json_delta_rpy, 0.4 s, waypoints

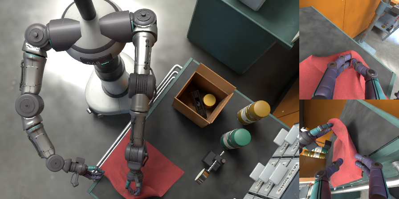R 516 -51 35, 36 85 -38, 37 -50 -78, 21, tips 0 -17 96, 8 15 97, -8 15 97. L 595 71 76, 78 -15 -61, -9 -99 12, 0, tips 0 8 97, 8 -2 98, -8 -3 97. Camera 496 141 1257, -19 2 -98, 13 99 0

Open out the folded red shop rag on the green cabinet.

{"right": {"position": {"x": -5.5, "y": -28.8, "z": 4.8}, "grip": 0.35, "thumb": {"thumb_x": 0.0, "thumb_y": -3.5, "thumb_z": 0.0}, "index": {"index_x": 0.0, "index_y": 5.0, "index_z": 0.0}, "middle": {"middle_x": 0.0, "middle_y": 4.5, "middle_z": 0.0}}, "left": {"position": {"x": 1.6, "y": -2.6, "z": -1.7}, "rotation": {"roll": 1.5, "pitch": -1.1, "yaw": -1.7}, "grip": 0.34, "thumb": {"thumb_x": 0.0, "thumb_y": 12.3, "thumb_z": -1.3}, "index": {"index_x": 0.0, "index_y": -17.6, "index_z": -2.3}, "middle": {"middle_x": 0.0, "middle_y": -17.3, "middle_z": -0.7}}}
